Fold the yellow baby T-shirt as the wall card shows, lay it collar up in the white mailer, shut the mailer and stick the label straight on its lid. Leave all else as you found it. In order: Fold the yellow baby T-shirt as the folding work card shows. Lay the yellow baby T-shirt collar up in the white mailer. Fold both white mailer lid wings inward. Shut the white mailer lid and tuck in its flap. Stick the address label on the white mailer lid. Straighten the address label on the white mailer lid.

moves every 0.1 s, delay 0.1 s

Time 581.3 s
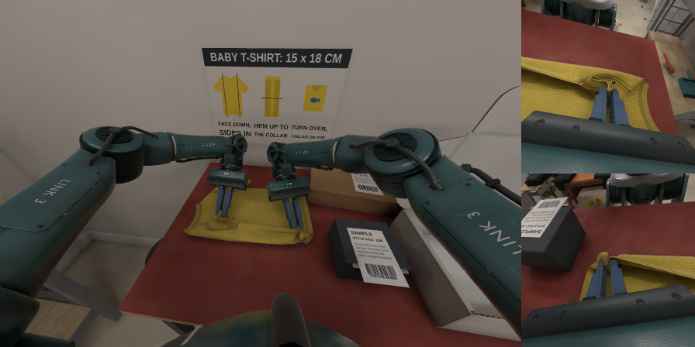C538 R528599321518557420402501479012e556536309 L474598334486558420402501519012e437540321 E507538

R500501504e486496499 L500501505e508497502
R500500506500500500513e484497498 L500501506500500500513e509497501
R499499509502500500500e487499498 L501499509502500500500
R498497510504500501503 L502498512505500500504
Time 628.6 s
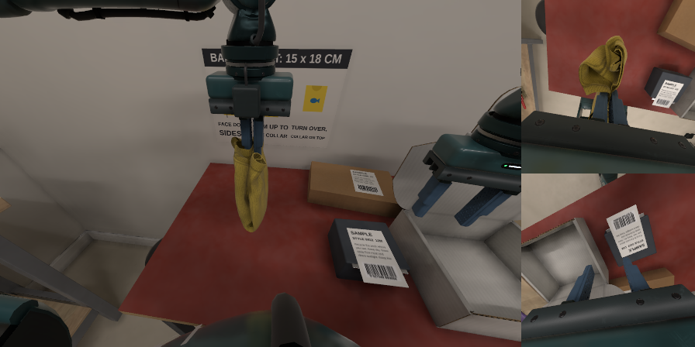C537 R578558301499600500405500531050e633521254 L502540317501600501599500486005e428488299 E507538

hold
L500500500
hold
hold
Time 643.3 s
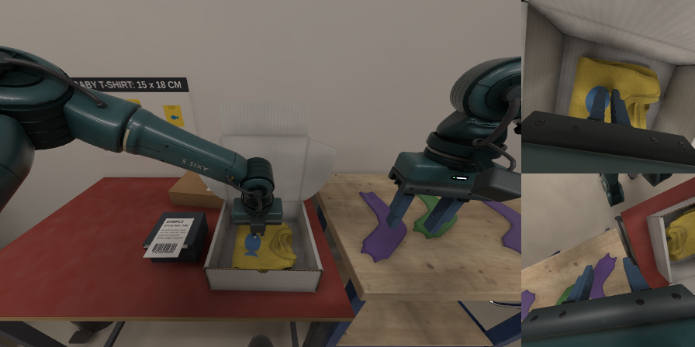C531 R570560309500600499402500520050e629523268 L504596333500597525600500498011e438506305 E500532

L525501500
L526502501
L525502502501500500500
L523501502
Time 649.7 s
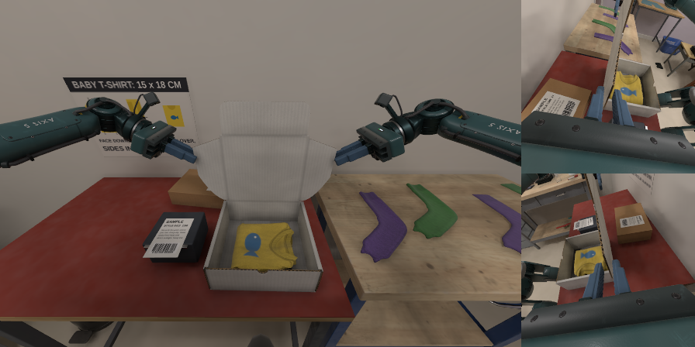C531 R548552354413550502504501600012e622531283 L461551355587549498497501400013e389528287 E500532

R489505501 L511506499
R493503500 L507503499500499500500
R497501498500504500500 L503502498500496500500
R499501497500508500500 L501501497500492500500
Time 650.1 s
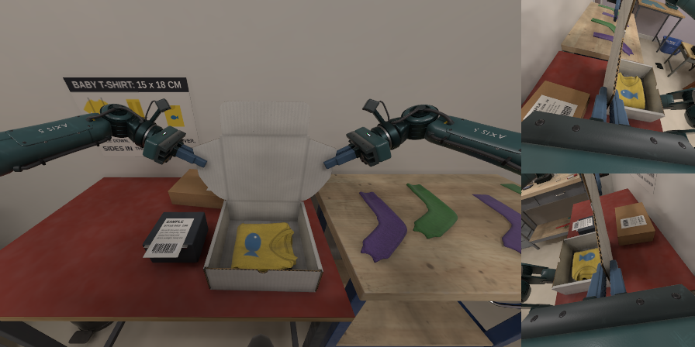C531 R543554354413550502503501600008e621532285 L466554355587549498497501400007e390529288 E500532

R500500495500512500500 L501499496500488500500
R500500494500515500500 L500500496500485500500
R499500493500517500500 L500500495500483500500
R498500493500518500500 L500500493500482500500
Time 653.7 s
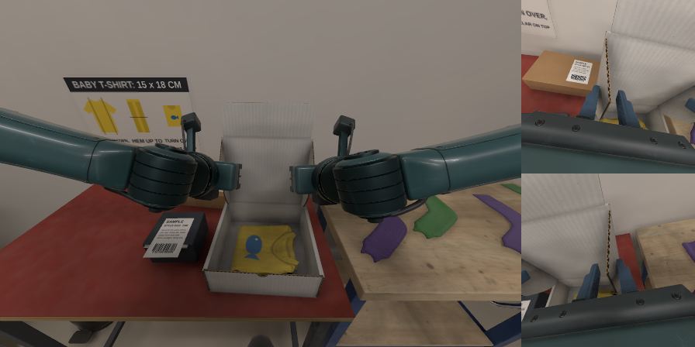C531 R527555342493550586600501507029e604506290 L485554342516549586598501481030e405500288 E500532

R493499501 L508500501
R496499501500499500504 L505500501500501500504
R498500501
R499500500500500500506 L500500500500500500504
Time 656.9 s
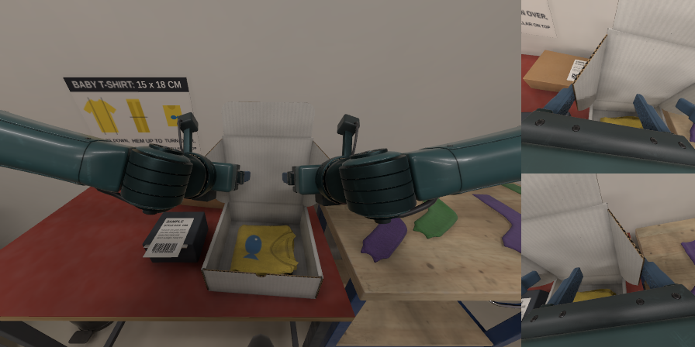C531 R529554341493550586600501508092e607506288 L484554341517549586598501480093e404500286 E500532

R499500505 L500500505 B495500500
R499500507 L500500507 B492500500
R500500509 L499500509 B490500500
R500500512 L499500511 B489500500
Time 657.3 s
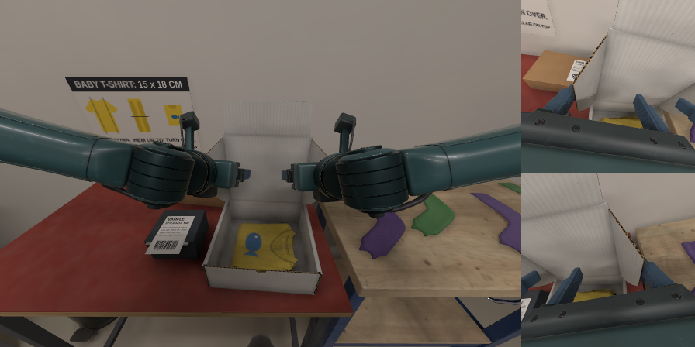C531 R529554344493550586600501508092e606506290 L484554343517549585598501480093e404501287 E500532

R500500513 L500499513 B488499500
R499500514 L500500514 B486499500
R500500515 L500500515e503500502 B485500500
R499500515 L499499515 B485500500
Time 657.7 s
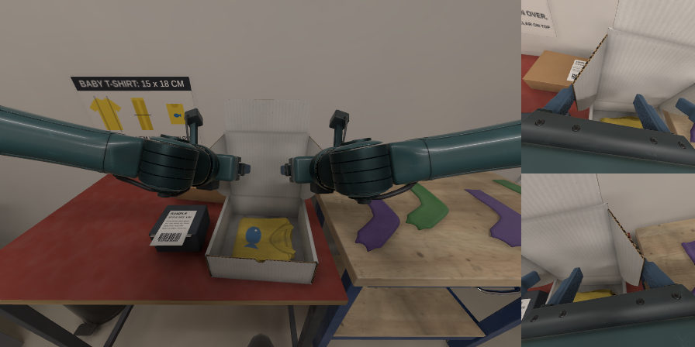C531 R529554350493550586600501508092e606508291 L483554349516549585598501481093e404502289 E500532

R499500515e497499502 L499499515 B485500500
R500500514 L500501514 B486499500
R500499513 L500500513 B487499500
R500500512 L500500513 B488500500
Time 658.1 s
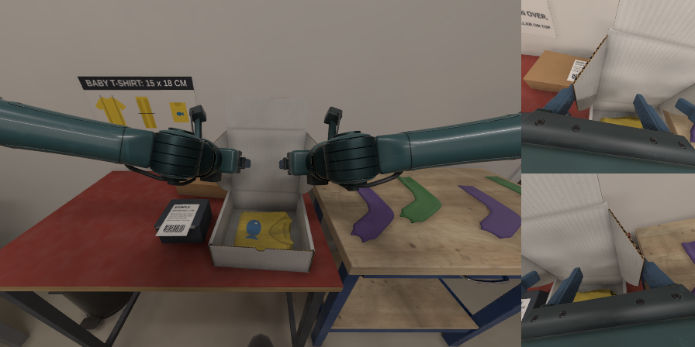C531 R529554357493550586600501508092e605508292 L483554356516549586598501481093e405502290 E500532

R500500510 L500500511 B490500500
R499500508 L499500508 B492500500
R500500506 L500500505 B494500500
R500500503 L500500503 B496500500
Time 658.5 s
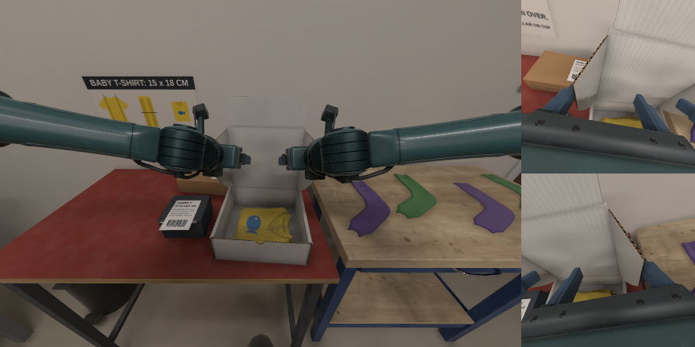C531 R528554361493550586600501508092e604509293 L483554360516549586598501480093e405504291 E500532

hold
R500500501
hold
hold
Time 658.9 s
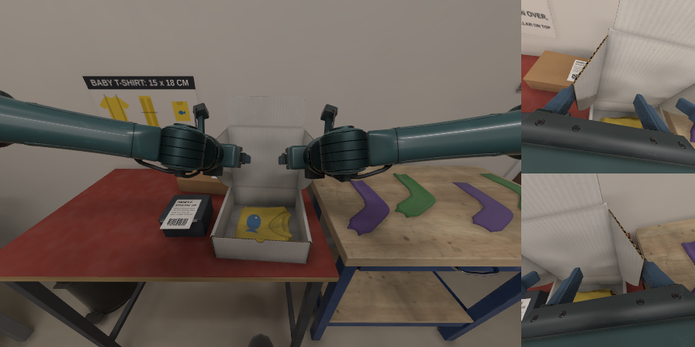C531 R528554361493550586600501508092e604509293 L483554361517549586598501480093e406504291 E500532

L500500500
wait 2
R501500500500502500494 L500500500500498500494
R502499499500504500500 L499500500500496500500
R501499499500505500494 L499500500500496500494
R501499499500505500494 L499500500500496500500
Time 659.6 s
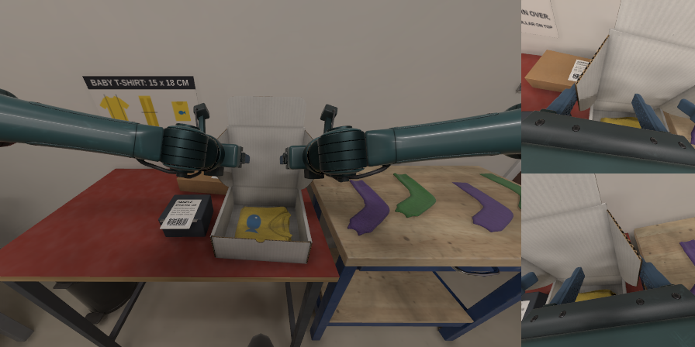C531 R529554361495550586600501505086e603509293 L483554361514549586599501483087e407503291 E500532

R501499499500505500494 L498499500500496500494
R501499499501505500494 L498499500500496500500
R501499499501505500494 L498499500500496500494
R501500499500505500494 L499500500500496500500
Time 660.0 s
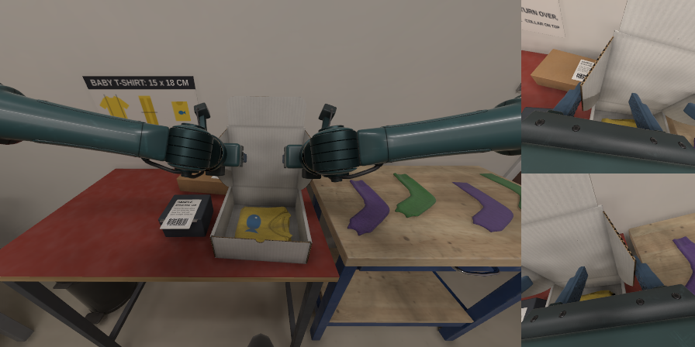C531 R529554361502550587600501497074e600508295 L482553361509549587599501489076e408503292 E500532

R502500499500505500494 L499500500501496500494
R502500499500505500494 L499500500500496500500
R501499499500505500494 L499500499500496501494
R501499500500505500494 L499500499500496500500
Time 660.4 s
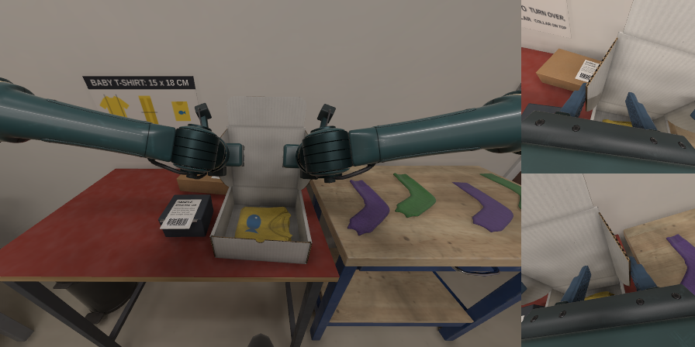C531 R530554360508550586599502490062e598507296 L482553361504549587600501495064e410502293 E500532

R502499500500505500494 L499499500500495500494
R501499500500505500494 L499499501500496500500
R501500500500503500494 L500500500500498500494
R500500499500501500494
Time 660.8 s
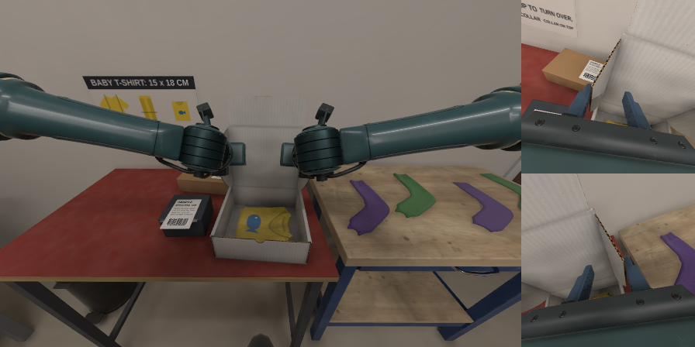C531 R531553360515550586598502482051e595506297 L481553361498549587600501502052e413501294 E500532

R500500499500500500494 L500500500500500500494
R500500500500500500494 L500500500
R500500500500500500494 L500500500500500500494
R500500500500500500494
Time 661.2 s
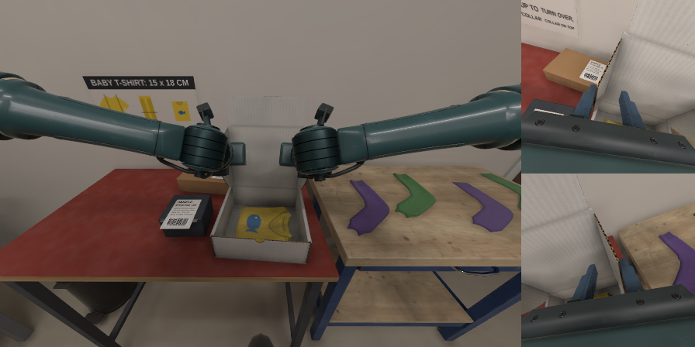C531 R531553360515550585598502481039e595506297 L481553361497549587600501502040e413501294 E500532

R500500500500500500494 L500500500500500500494
R500500500500500500494
R500500500500500500494 L500500500500500500494
R500500500500500500494
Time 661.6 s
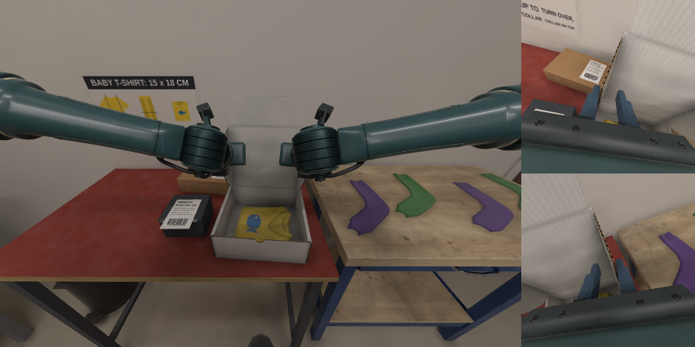C531 R531553360515550585598502481027e595506297 L481553361497549587600501502029e413501294 E500532

R500500501500500500494 L500500500500500500494
R500500501500500500494
R500500500500500500494 L500500500500500500494
R500500500500500500494
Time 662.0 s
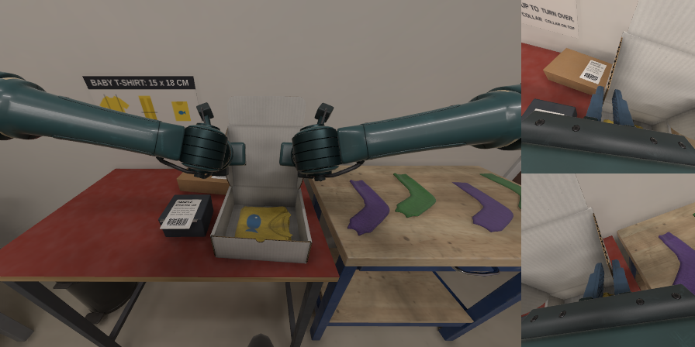C531 R531553360516550585598501481016e595506297 L481553361497549587600501503017e413501294 E500532

R500500500500500500496 L500500500500500500497
R500500500500500500497
L501500500500500500497
R499500500500500500497
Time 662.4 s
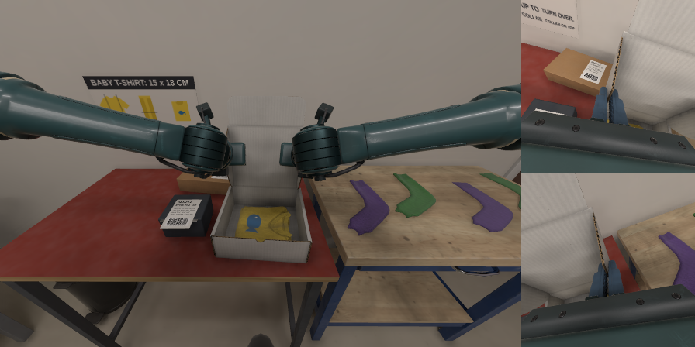C531 R531553360516550585598501481004e595506297 L481553361497549587600501503006e413501294 E500532

hold
R500500500
hold
L499500500500500500504
R500500500500500500504
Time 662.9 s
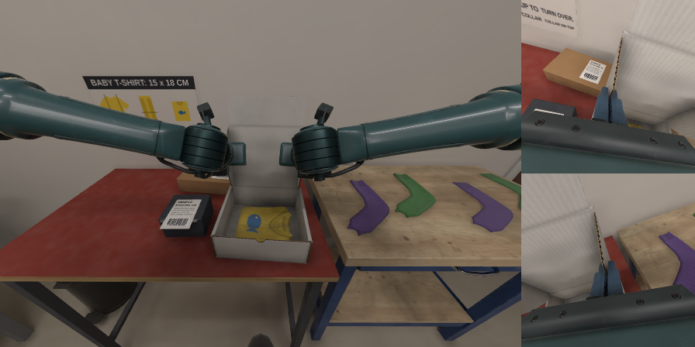C531 R531553360515550585598501481002e594506297 L482553361497549587600501502003e413501294 E500532

hold
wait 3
R500501498502500500500 L500501498502499500500
R499503496504500500500e497498500 L501502496504499500500
R499504494507501499500 L500503494507500500500e502500501
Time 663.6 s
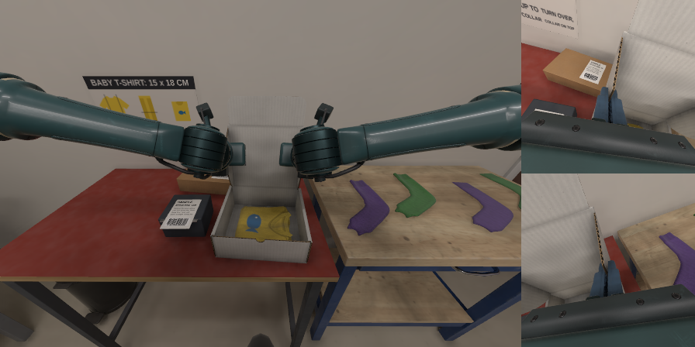C531 R531553360515549586598502482002e595506297 L481553360497548588600501503003e413502294 E500532

R498505491508501499500 L499505492508500500500e501501502
R498505489509500499500 L498506490509500499500e501503503
R499505488510499499500 L499506489511500499500
R500506488511500499500 L499507489511500499500
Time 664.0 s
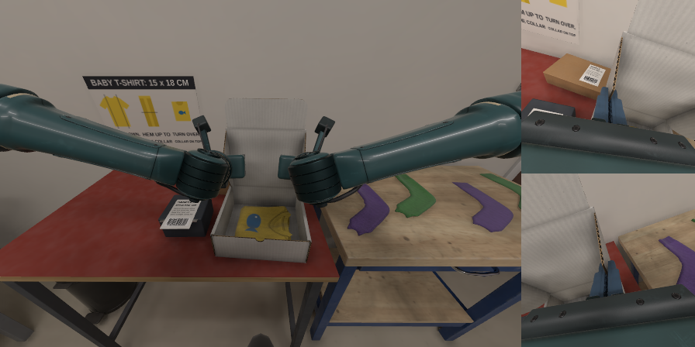C531 R530555357516537591598503482002e592506299 L481555357497536593600500503003e414503295 E500532

R500506488511500499500 L498508489511500500500
R500507489511500499500 L498509489511500500500
R500508490512501500500e481502509 L499509489511499499500
R500509490512501500500e474496508 L500511489511499499500e521504511
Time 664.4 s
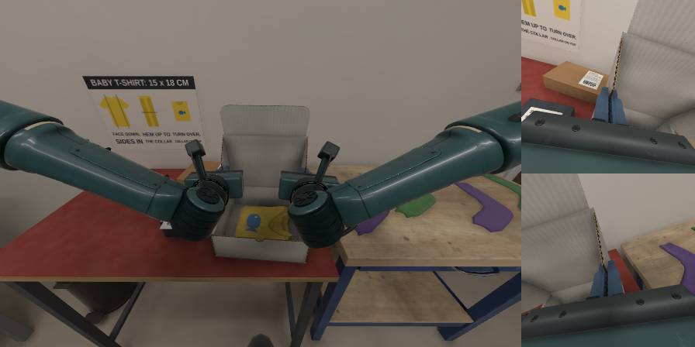C531 R530557352515521596598504483002e588509302 L481559352498520598600499502003e416507299 E500532

R500509490511501499500e471496507 L500511490511500499500e540485506
R500508491510501499500e473500508 L501511491509500500500e552476502
R500508493509500499500e476503507 L500509492508499500500e552481500
R499507494508500499500e474501505 L498508493507499500500e542492502
